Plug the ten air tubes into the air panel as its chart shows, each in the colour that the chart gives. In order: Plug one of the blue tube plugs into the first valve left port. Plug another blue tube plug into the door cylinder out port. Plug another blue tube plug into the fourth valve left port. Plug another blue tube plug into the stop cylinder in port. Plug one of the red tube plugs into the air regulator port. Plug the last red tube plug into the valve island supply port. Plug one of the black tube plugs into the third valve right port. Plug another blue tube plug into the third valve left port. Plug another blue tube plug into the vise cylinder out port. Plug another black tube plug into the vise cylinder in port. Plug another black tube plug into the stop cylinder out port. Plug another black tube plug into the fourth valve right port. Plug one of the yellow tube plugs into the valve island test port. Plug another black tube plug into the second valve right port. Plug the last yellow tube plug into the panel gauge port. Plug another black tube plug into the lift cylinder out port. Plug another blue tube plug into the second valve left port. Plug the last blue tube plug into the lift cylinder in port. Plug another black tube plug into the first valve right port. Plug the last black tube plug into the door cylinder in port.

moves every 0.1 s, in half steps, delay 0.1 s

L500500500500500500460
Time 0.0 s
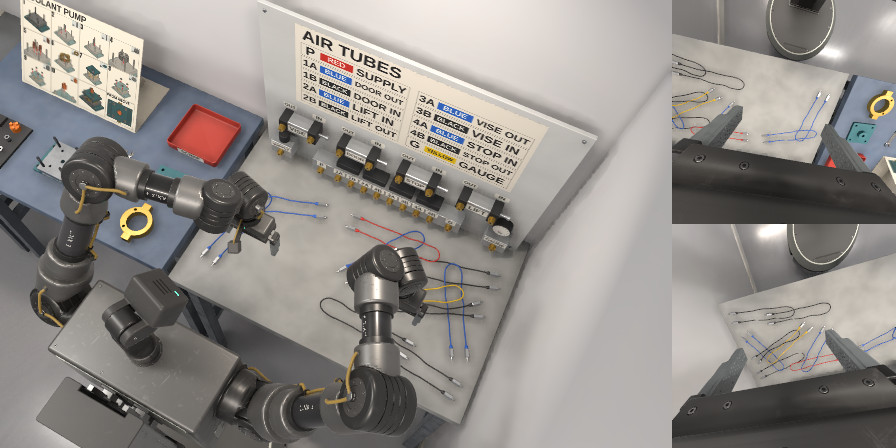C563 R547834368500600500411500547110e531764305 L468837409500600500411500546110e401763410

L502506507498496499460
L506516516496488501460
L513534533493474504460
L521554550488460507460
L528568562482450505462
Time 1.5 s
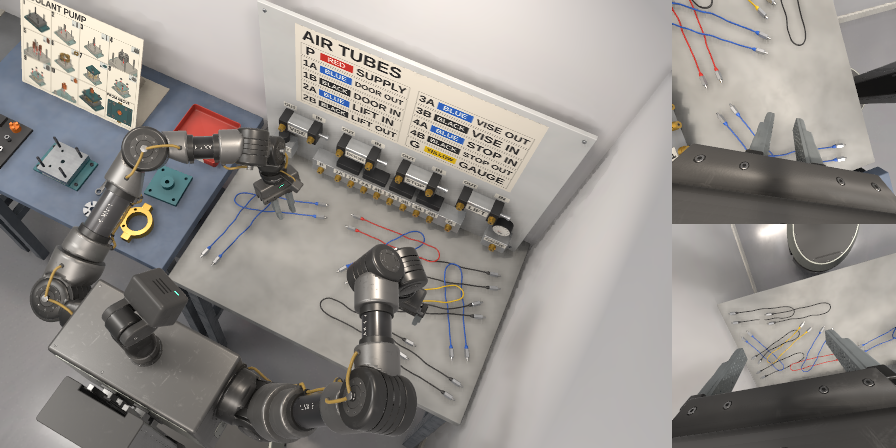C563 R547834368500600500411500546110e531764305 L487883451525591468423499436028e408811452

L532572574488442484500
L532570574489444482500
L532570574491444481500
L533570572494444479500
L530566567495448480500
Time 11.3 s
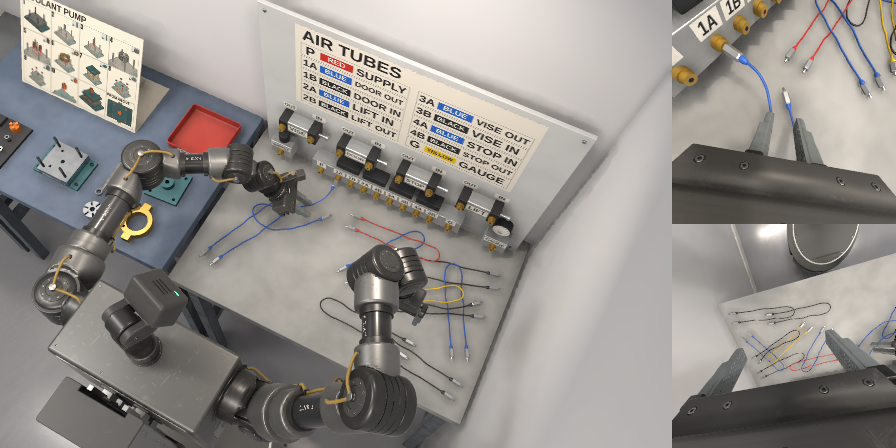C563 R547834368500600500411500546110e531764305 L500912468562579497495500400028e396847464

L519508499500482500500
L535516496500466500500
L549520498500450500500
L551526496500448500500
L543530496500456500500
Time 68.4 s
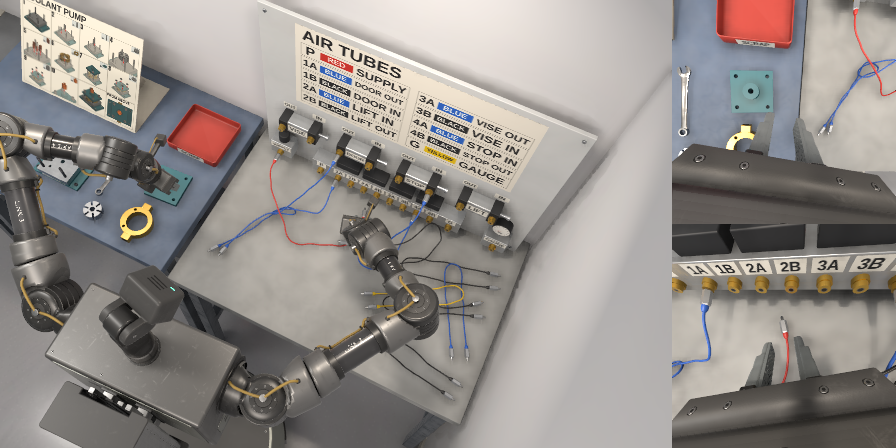C563 R540912462511578562599500483028e562838368 L408876467519594529582500443028e335798450

hold
hold
R499504510
R502512521
R506522535
R509528542
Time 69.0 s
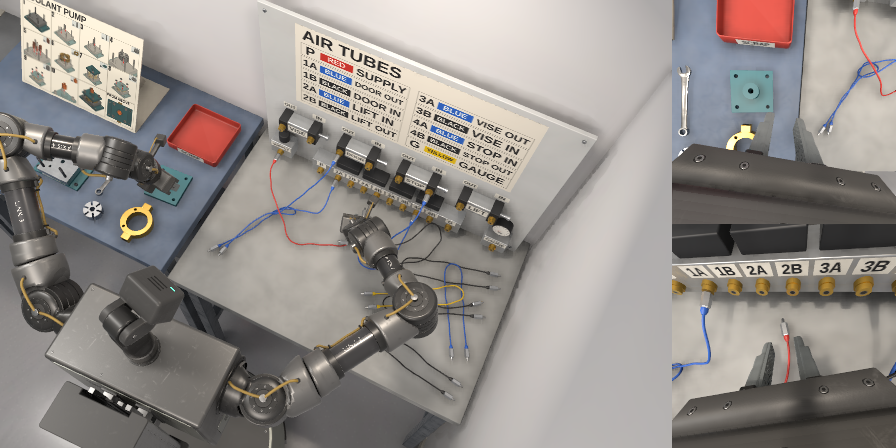C563 R540914465511578562598500483028e560839371 L408876467519594529582500443028e335798450

R508532538500498500500
R507530527
R504524514e492510514
R501516504
R500508500
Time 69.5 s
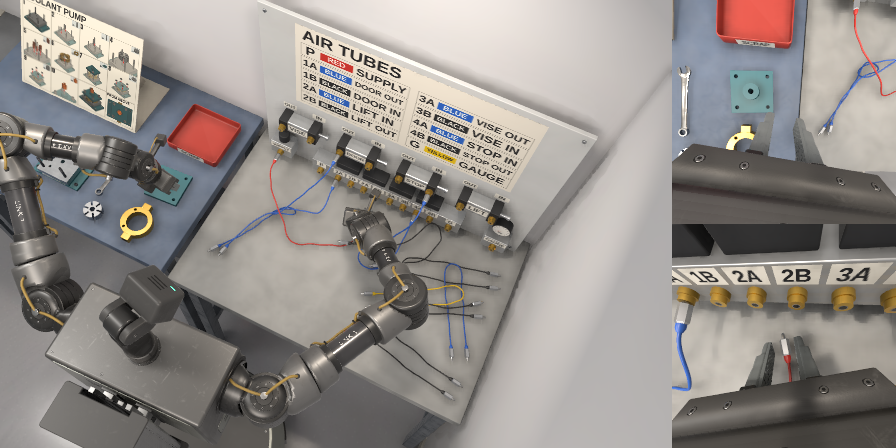C563 R542921472510578562599500484028e557843376 L408876467519594529582500443028e335799450

R500502500500500500472
hold
hold
hold
hold
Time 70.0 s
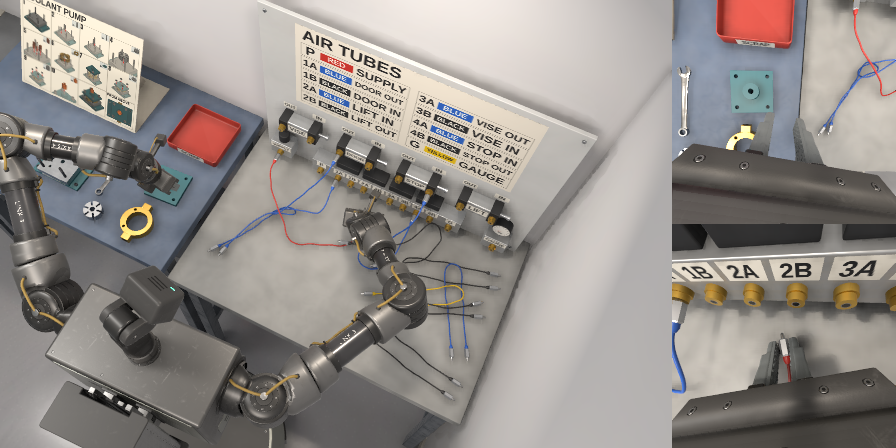C563 R542922472510578562599500484013e557844376 L408876467519594529582500443028e335799450

hold
R499498498
R498490493
R498476487
R494452471
R486432454500502500500
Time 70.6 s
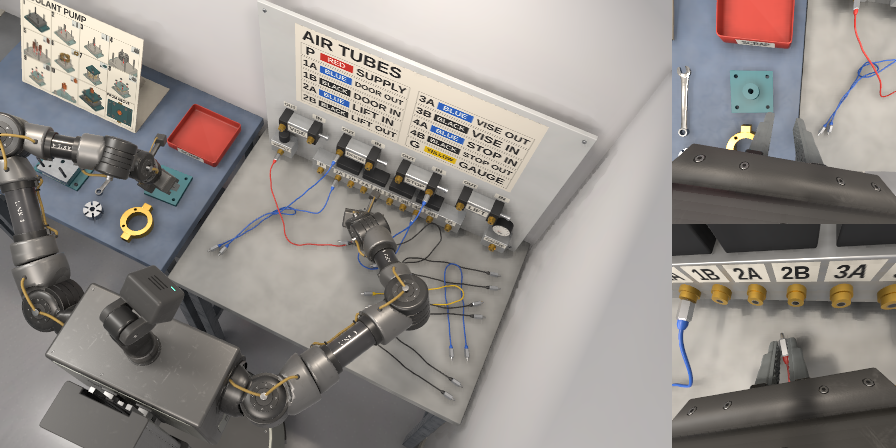C563 R541917469510578562599500483012e559840373 L408876467519594529582500443028e335799450

R477414443500504500500
R468402445500504500500
R457396456498506499500e495424488
R446400470498510499500e478420510
R428412491498512499500e455424539
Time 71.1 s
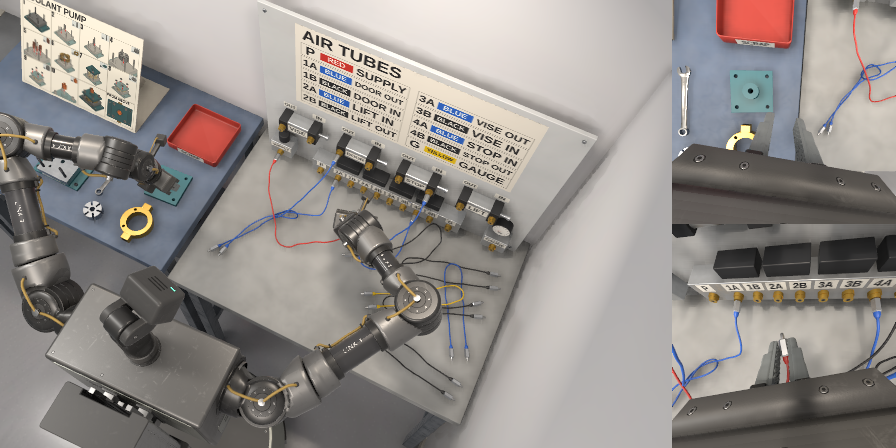C563 R532892457514577562598500478012e560824368 L408876467519594529582500443028e335798450

R412428510498514499500e433432564
R400446529498516499500e414440581
R397458545500516500500e395444588
R405482555500516500500e388452582
R422508560500514500500e395478575
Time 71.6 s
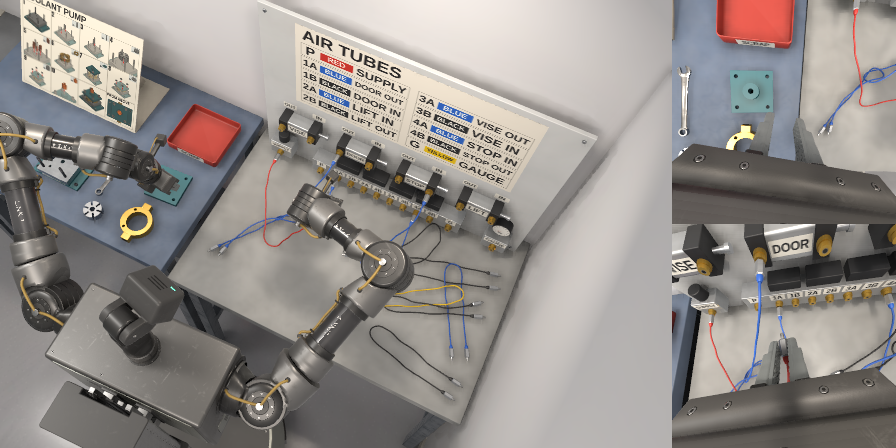C563 R510879463521578559594500467012e543811383 L408876467519594529582500443028e336798450

R449544566500512500500
R478574567500510500500
R497592566500508500500
R507592562502506501500
R513578556
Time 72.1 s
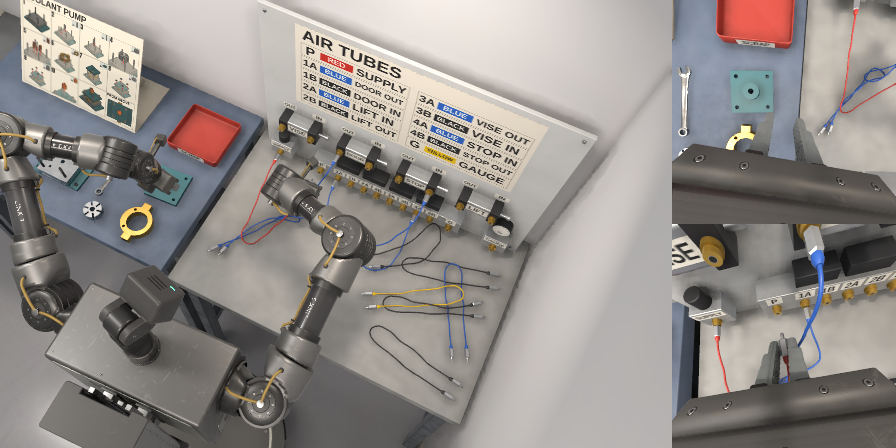C563 R501897482527578556590500457012e522821402 L408876467519594529582500443028e336798450

R516560546502502499500
R515542534
R511524520
R506512508
hold
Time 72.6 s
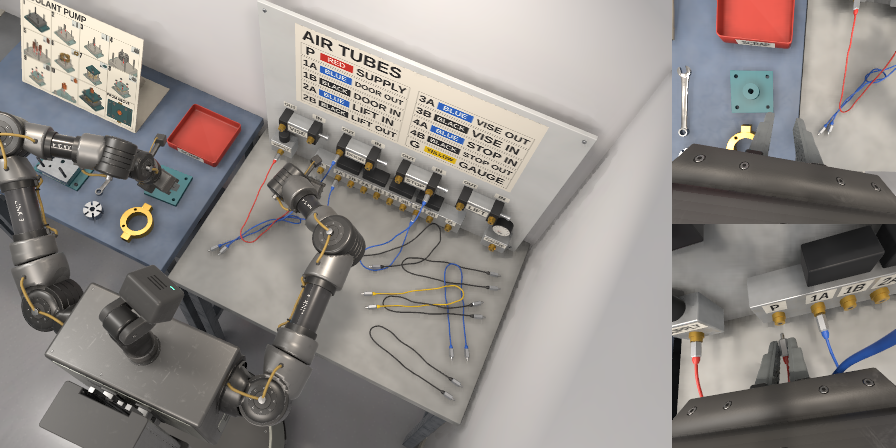C563 R504907490528578556590500456012e518829405 L408876467519594529582500443028e336798450

hold
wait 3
R502500499
hold
hold
hold
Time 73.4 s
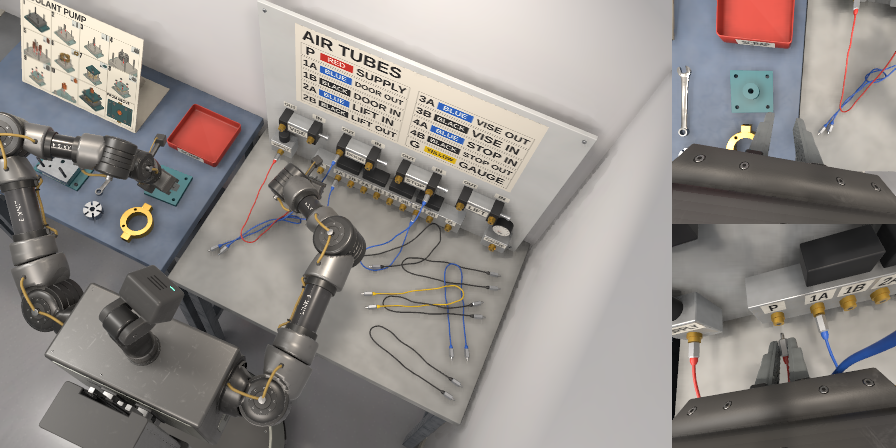C563 R504907490528578557590500456012e519830405 L408876467519594529582500443028e335798450

R503498505
R503498511
R506498516
R508498521
R510498522
R508500521
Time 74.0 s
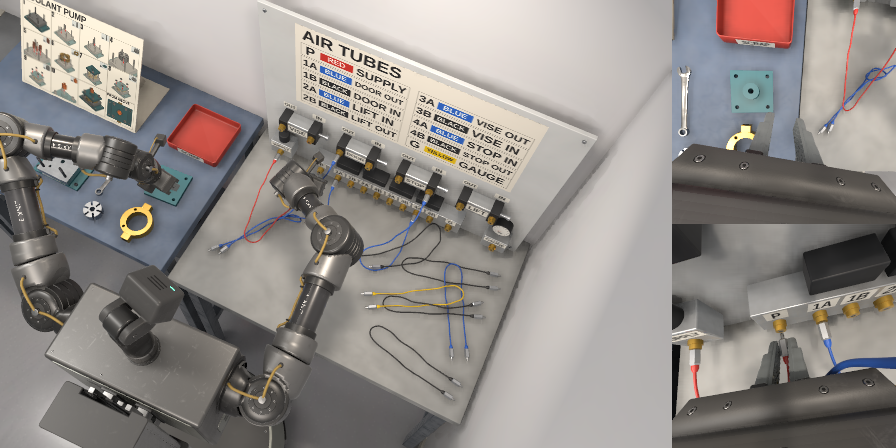C563 R506907494528578556590500456012e517831406 L408876467519594529582500443028e336798450

R508498521
R508498521502500501500
R508500517
R505498512
R502498507
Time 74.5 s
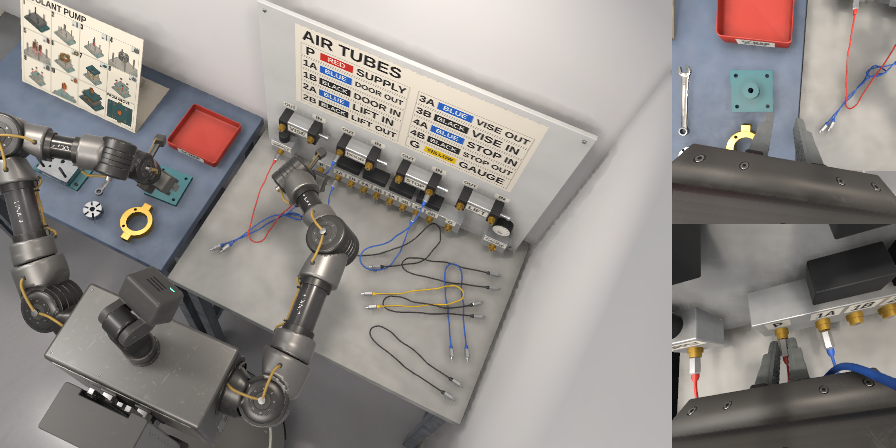C563 R506907495527579555590500456012e515832407 L408876466520594529582500443028e336798450

R500498500
R498498499
hold
hold
hold
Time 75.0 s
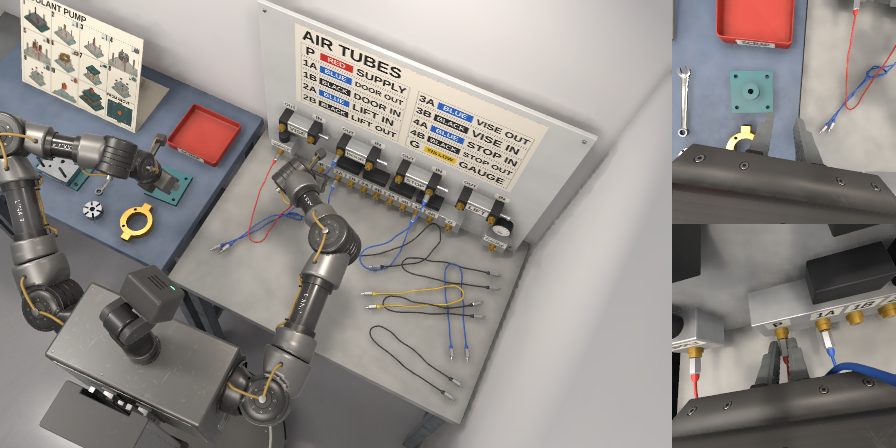C563 R506907495528578556590500456012e516831407 L408876467519594529582500443028e335798450

R498498499500500500516
hold
hold
hold
R501498498
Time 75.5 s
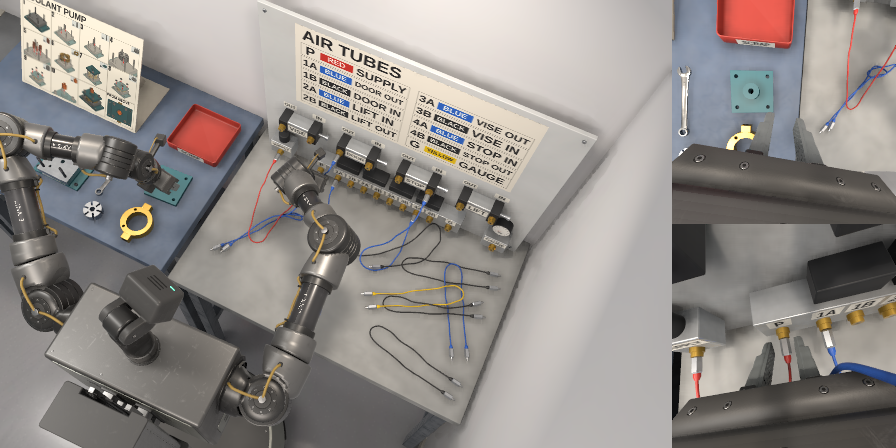C563 R506907495528578556590500456028e516831407 L408876467520594529582500443028e335798450

R498494493
R494486486
R491474474501500502500
R492466464503500505500
R508468459507500512500
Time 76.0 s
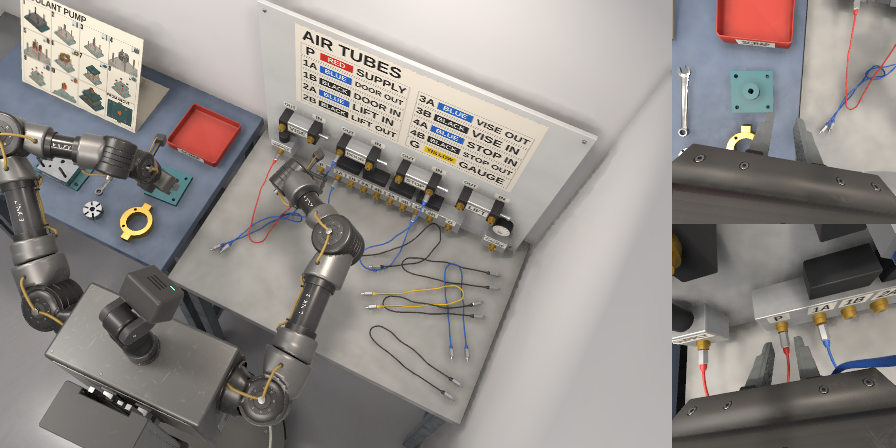C563 R504902490527578557590502456028e520827404 L408876467520594529582500443028e335798450

R523476459509500519500
R539486466511500526500
R547498476512500529500
R550510487513498527500
R545514495510498522500
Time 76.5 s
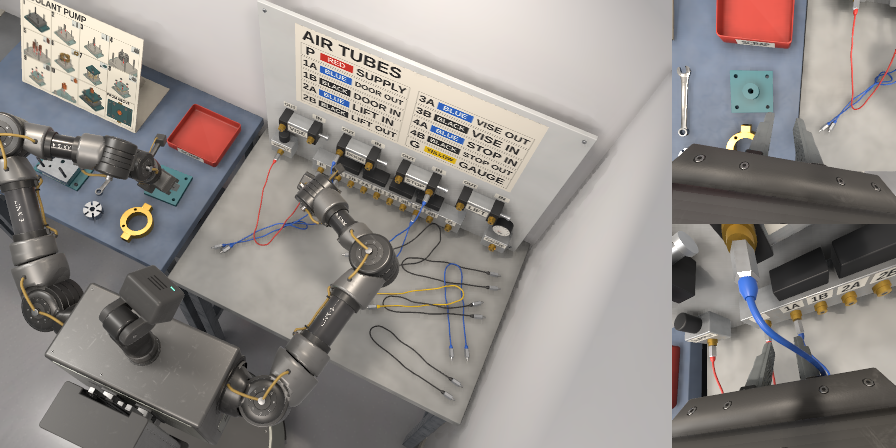C563 R513899483510575565587525457028e542829390 L408876467520594529582500443028e335798450

R535512496508500517500
R521506498505500512500
R511506499
R506504500501500502500
R502502501
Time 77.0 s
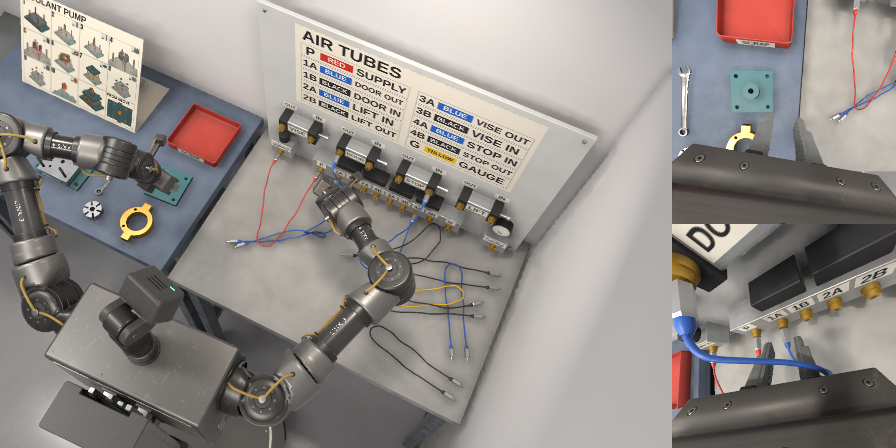C563 R519901483504574568585534459028e548833385 L408876467520594529582500443028e335798450

hold
hold
R499502502
R500506506
R500514513
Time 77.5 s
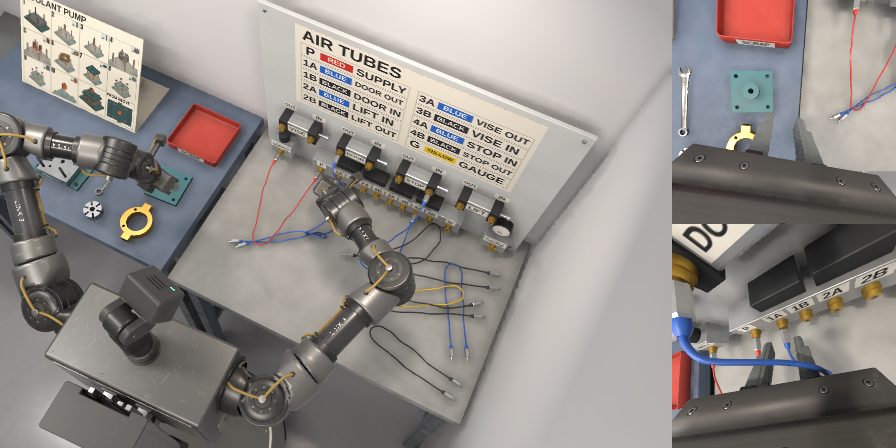C563 R519901483504573568585534459028e548833385 L408876467519594529582500443028e336798450

R503518518
R503520520
R503520518
R502516513
R502510509
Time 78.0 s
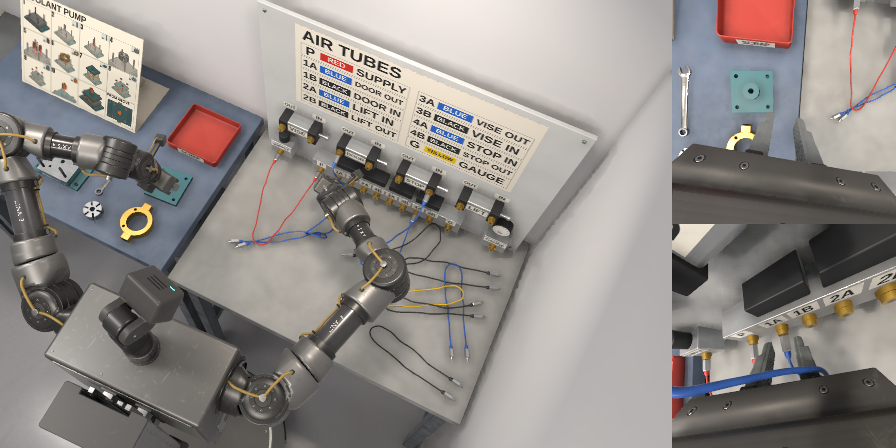C563 R519906488504574568585534459028e545837388 L408876467519594529582500443028e336798450

R503506505
hold
hold
R500500500502500501472
hold
hold
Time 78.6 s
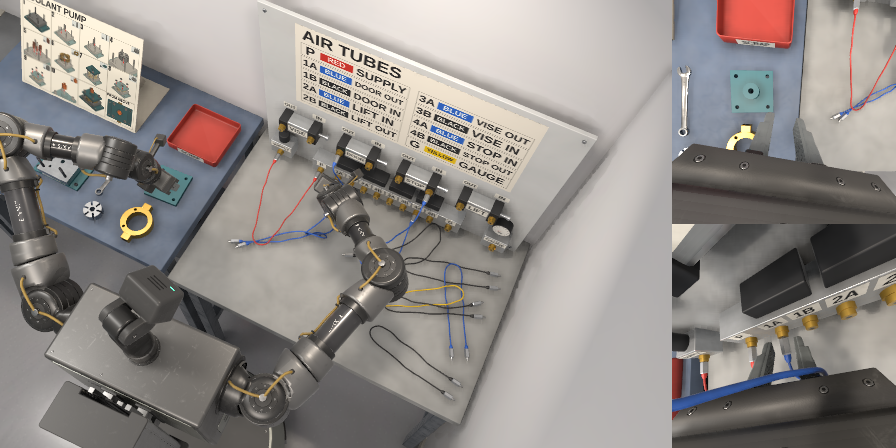C563 R519907488504573568585534459027e545837389 L408876467520594529582500443028e336798450

hold
hold
hold
R501500502
R503500505
R504500509
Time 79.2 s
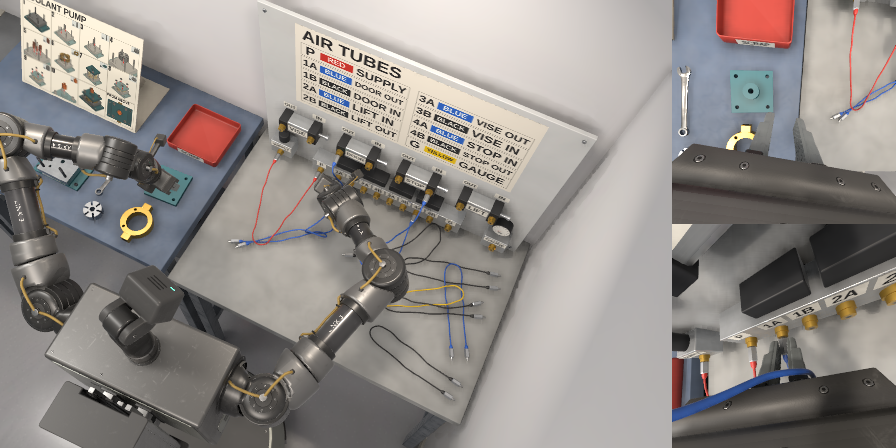C563 R519907488504573568585534459011e545837389 L408876467520594529582500443028e336798450

R505500512
R506500514
R506500514
hold
R504500507
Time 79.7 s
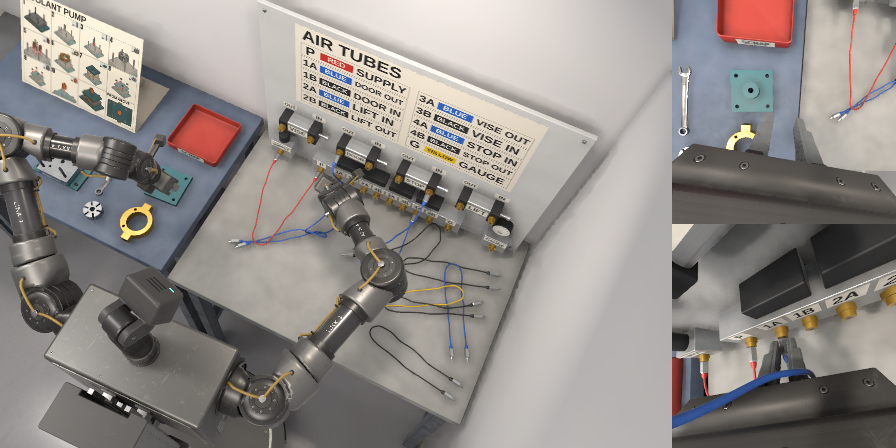C563 R519907488503574567585534459011e545837389 L408876466520594529582500443028e336798450

R499500502
R500500500
hold
hold
R499500502500500500517
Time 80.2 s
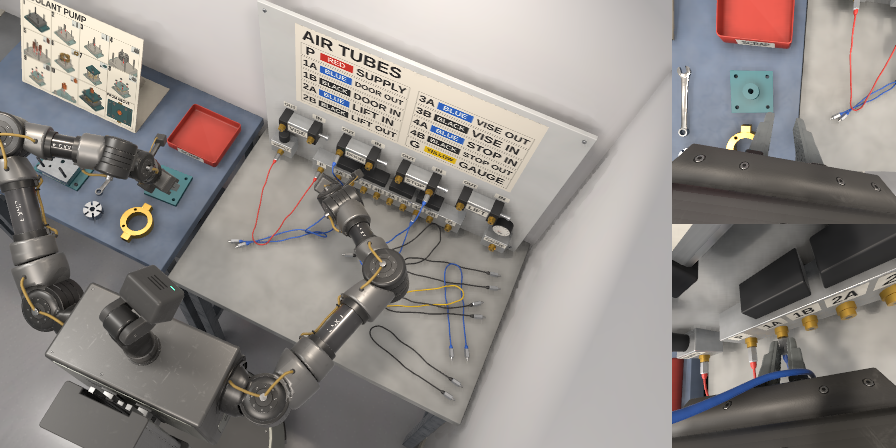C563 R519907488504573568585534459011e545838389 L408876467519594529582500443028e335798450

hold
hold
hold
R501500498
R500494492
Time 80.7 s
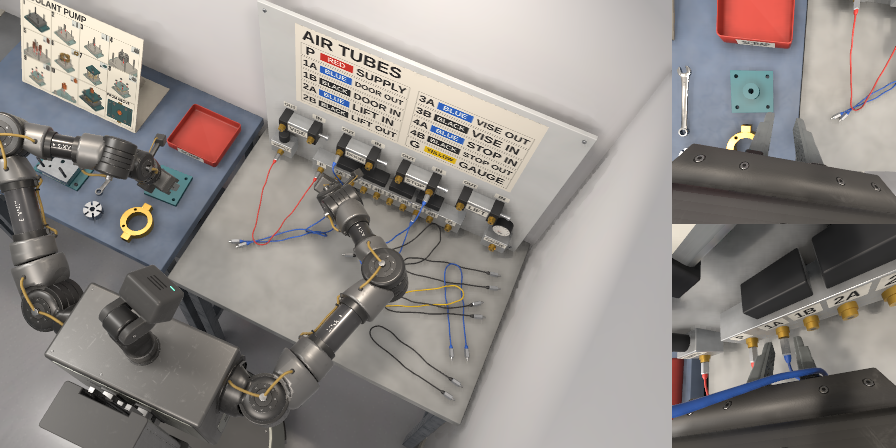C563 R519907489504573568585534459028e545837389 L408876467520594529582500443028e335798450

R499486483
R497472468
R494456457
R489440451e522452469
R483432451
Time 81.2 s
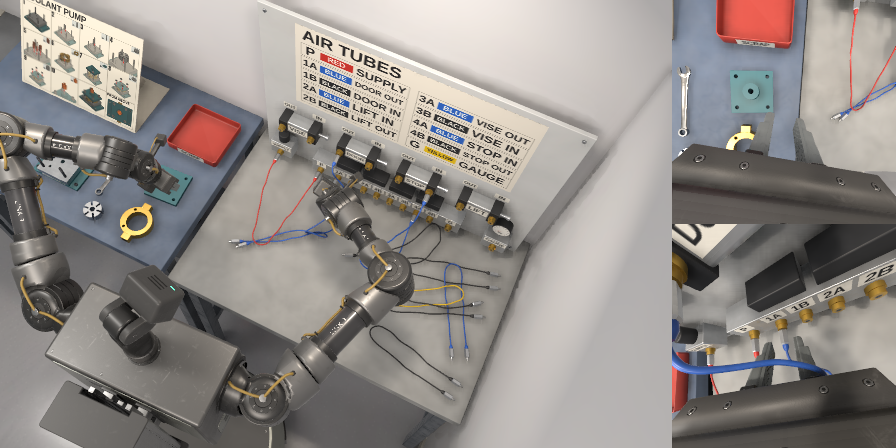C563 R518900481504573568584534459028e550831383 L408876467519594529582500443028e335798450

R479426452
R476428453
R481434453498494499500
R485446452496484499500
R495470453497470497500
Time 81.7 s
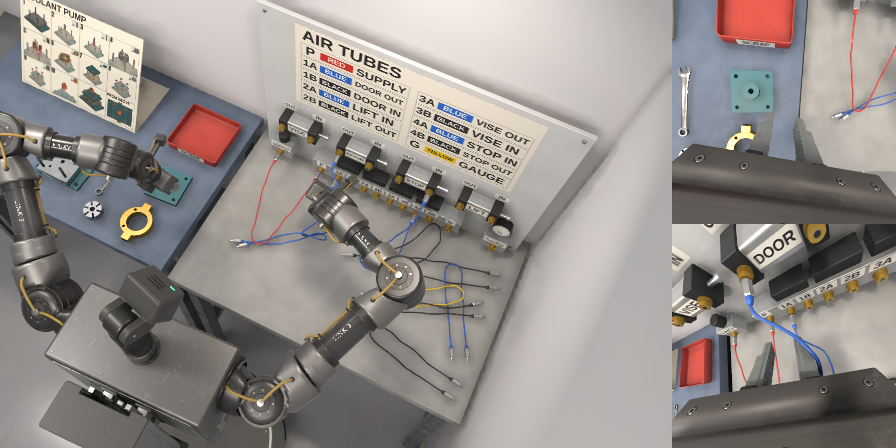C563 R513882469502573568586534461028e553819376 L408876467520594529582500443028e335798450

R504492451496456493500
R510508451494446492500e543510440
R512514451494442492500e538512442
R515516454496442491500e532514449
R521518458499440489500
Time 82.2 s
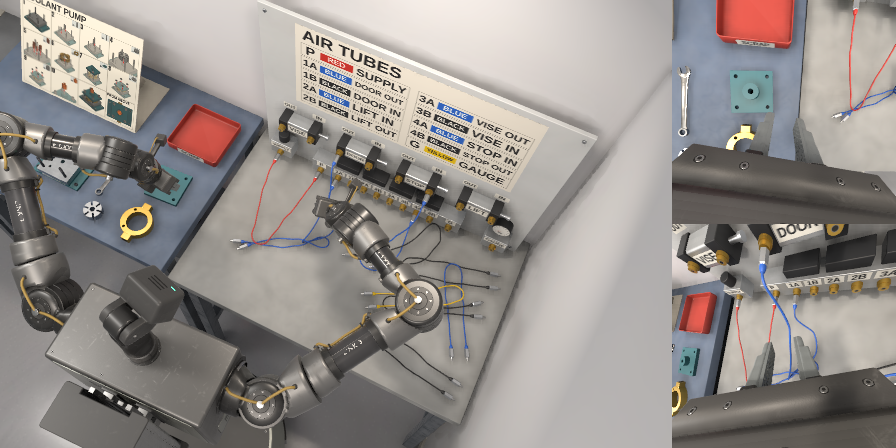C563 R514881457482576562596527494028e561821364 L408876467519594529582500443028e335798450

R527520466499440489500
R535522473498442491500
R542524477501442490500
R544524477503440490500
R540526476503440490500
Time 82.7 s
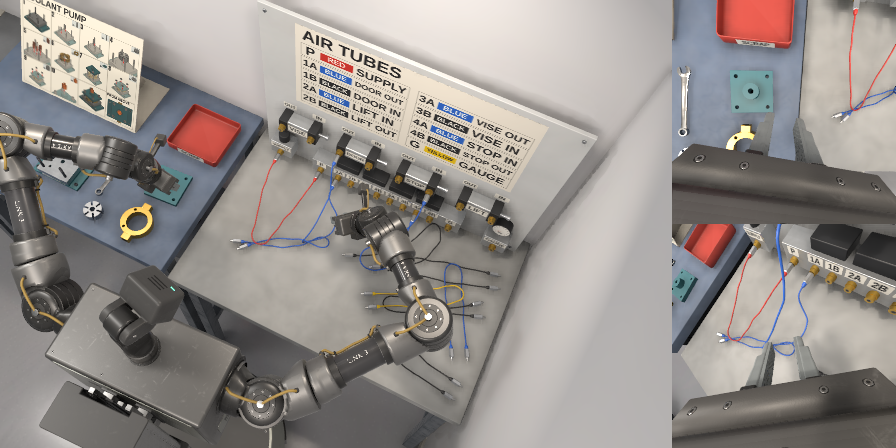C563 R523887448458580544585517549028e566824356 L408876467519594529582500443028e335798450

R537524473505442491500
R536526471505442489500
R536530469507442490500
R533536474507442492500e477484537
R530548475507442492500
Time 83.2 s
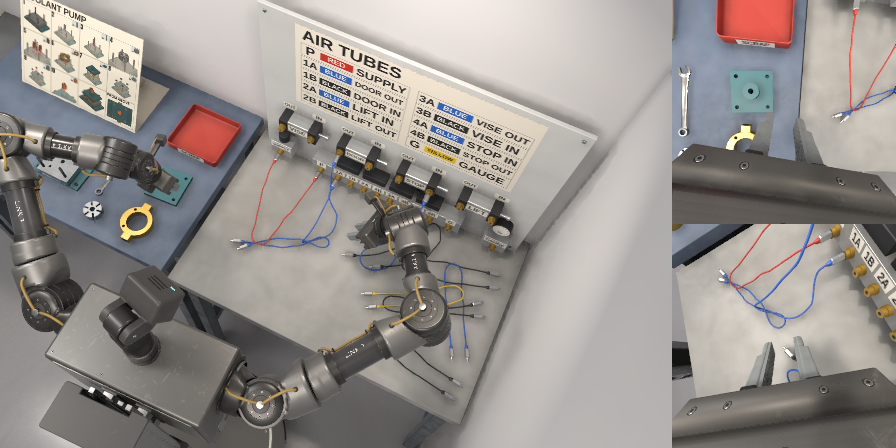C563 R533894441447582522550508586028e563822362 L408876467519594529582500443028e335798450

R525562485508444494500
R521574492507448496500
R514564496507460496500
R509544496505474497500
R503520497502488499500
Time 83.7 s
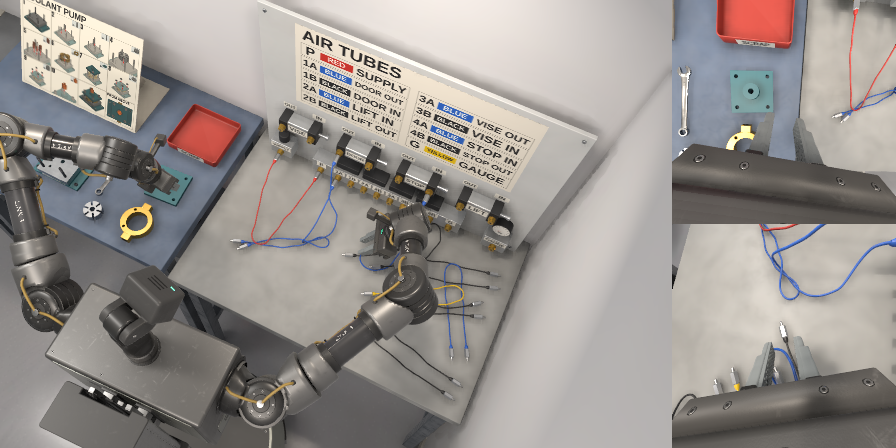C563 R538910438445583504508501600028e556825375 L408876467519594529582500443028e335798450

R501506498
hold
hold
hold
R500500500
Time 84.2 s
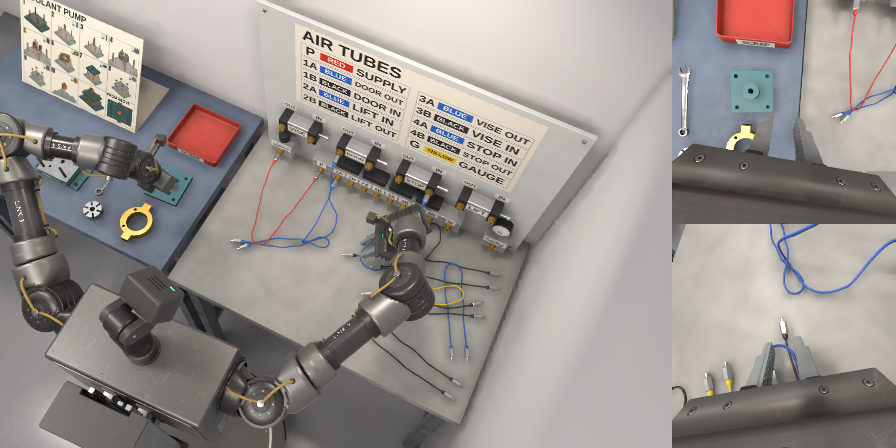C563 R539911438445584503505500600028e555826375 L408876467519594529582500443028e335798450

R492506500
R479516500500498500500
R464528502500496500500
R455538505500496500500
R461540505
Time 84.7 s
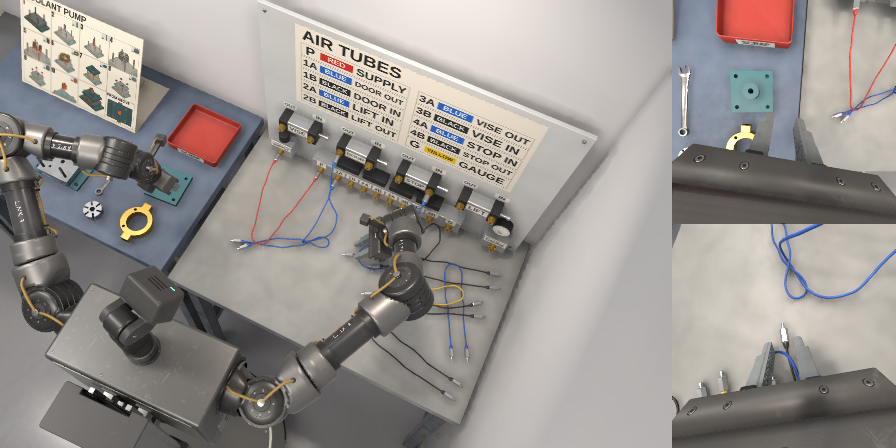C563 R532917438445584501503500600028e555829377 L408876467519594529582500443028e335798450

R479534502500498500500
R496520501
hold
R500500500500500500472
hold
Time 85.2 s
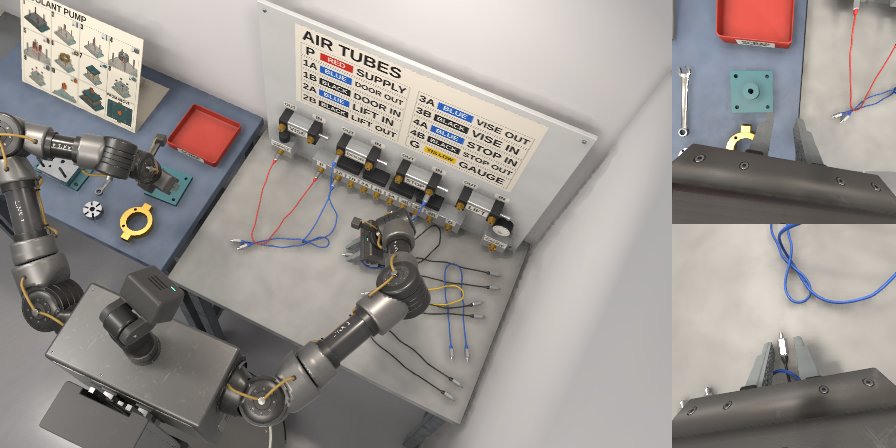C563 R529922438445584501502500600025e554832378 L408876467519594529582500443028e335798450

R500500500
hold
hold
hold
R502494501
R502484499
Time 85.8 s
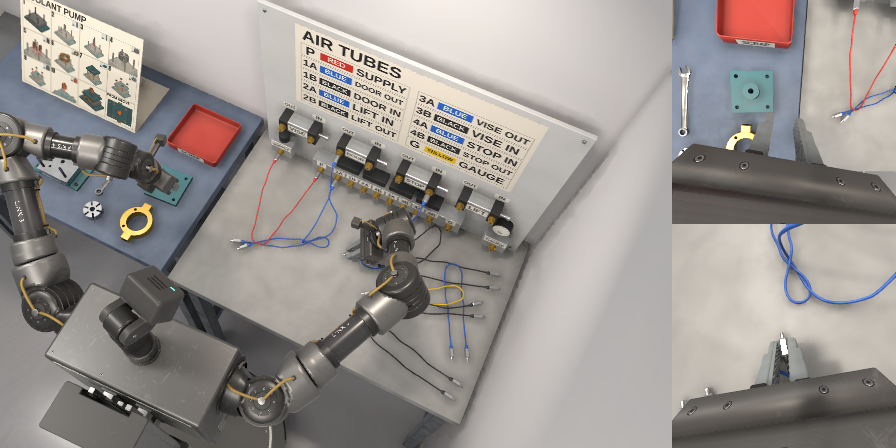C563 R529922438445584501502500600012e554832378 L408876467519594529582500443028e335798450

R503460497500502500500
R504432493499506502500
R500404487497512503500
R494388477494522507500
R488376471493526508500
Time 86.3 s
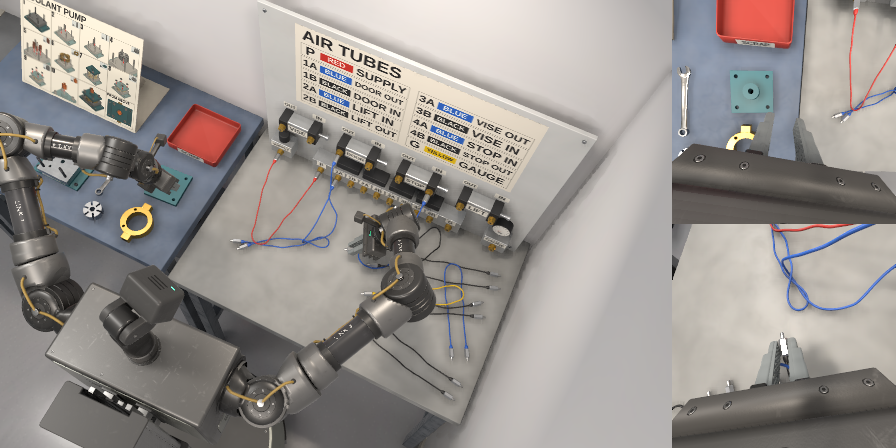C563 R530906437444583504509501600012e558821370 L408876467519594529582500443028e335798450

R482368468493528508500
R480366467495526509500
R478364469495526509500
R477364470495524509500
R479362471495526509500
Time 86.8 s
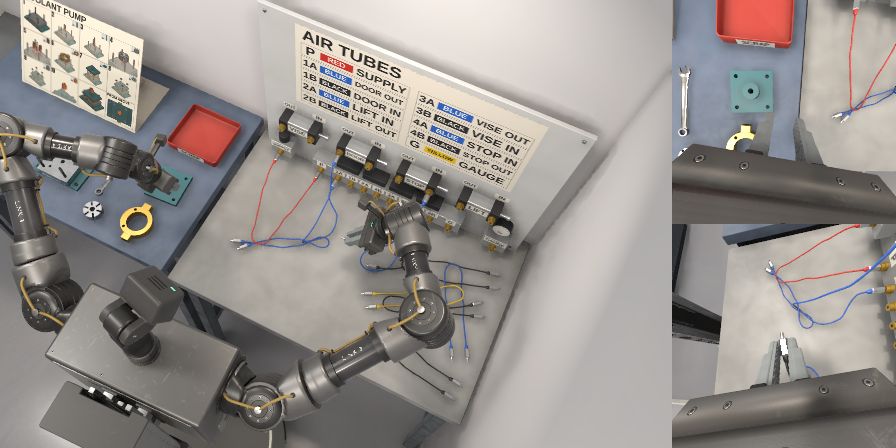C563 R525871429441579515533507594012e563808350 L408876467519594529582500443028e335798450

R481362473495526511500
R481364480497526512500
R484362485497528510500
R486362490497530510500
R492358491499530512500e479450471
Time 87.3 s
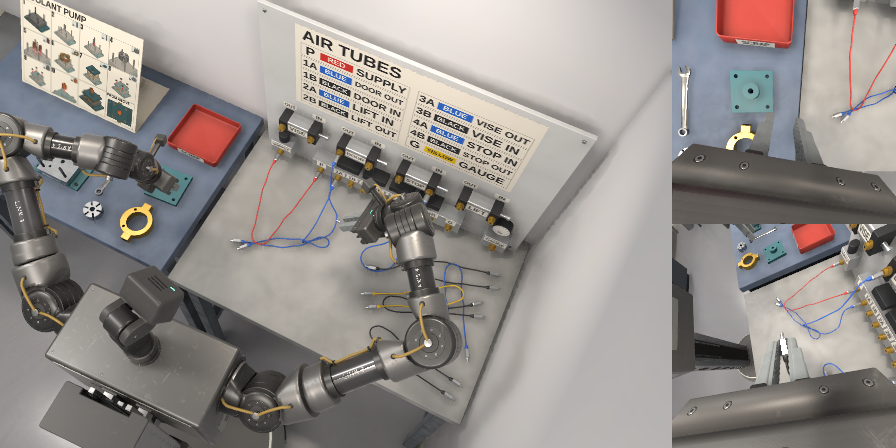C563 R521835423439575527554513583012e562798338 L408876467519594529582500443028e335798450

R496362493499530512500e474446474
R497364495499530510500
R493362494501532511500
R492362493501532511500
R492360491501532511500
